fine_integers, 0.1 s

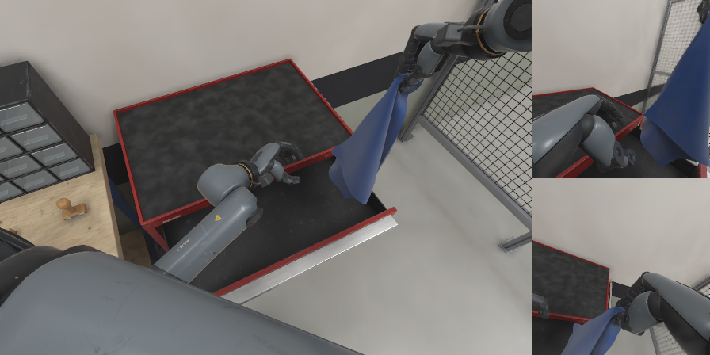R 589 -69 1313, 1 14 -99, 92 40 7, 0, tips 16 38 124, 24 50 125, 6 49 125, -13 48 121. L 506 87 1073, 31 -68 -67, -95 -27 -17, 43, tips 17 -17 124, 26 -76 125, 6 -77 124, -15 -76 121. Camera 114 23 1643, 50 18 -84, 34 -94 0
58857,-6910,131284,-16773,-25652,-1923,0,1638,3845,12394,2374,5022,12483,560,4922,12518,-1265,4805,12136,50590,8743,107263,19994,-16281,10351,4303,1706,-1709,12360,2623,-7643,12458,560,-7682,12415,-1521,-7636,12137

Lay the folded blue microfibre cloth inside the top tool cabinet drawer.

58940,-6820,131258,-16753,-25654,-1898,20,2243,7621,10401,2175,2729,11281,560,3653,11787,-1219,4804,12136,53050,8816,107927,18580,-17364,9409,3475,1706,-2509,12261,2623,-7243,12458,560,-7439,12418,-1556,-7520,12134
